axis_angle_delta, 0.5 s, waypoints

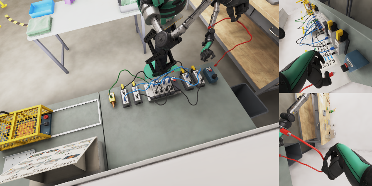R 510 -18 480, 64 2 -76, -3 100 0, 0, tips 17 38 108, 19 53 109, 7 46 62, -10 43 56, -22 42 51. L 488 -17 141, 91 -27 -31, 28 96 0, 17, tips 17 -24 107, 17 -69 108, 6 -44 74, -10 -40 66, -21 -39 59. Base. Camera 705 -821 992, -40 23 -89, 65 75 -9

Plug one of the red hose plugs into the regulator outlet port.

right position: 0.0 0.0 0.0; thumb: 0.1 1.0 -0.6; index: 0.2 -0.9 -0.6; middle: 0.0 0.0 0.0; ring: 0.0 0.0 0.0; little: 0.0 0.0 0.0
left position: 0.0 0.0 0.0; rotation: -0.21 0.26 0.94 0.7; gripper: 1.7; thumb: 0.0 0.0 0.1; index: 0.0 0.0 0.0; middle: 0.0 0.0 -0.1; ring: 0.0 0.0 0.0; little: 0.0 0.0 0.0
base: 0.0 0.0 0.0
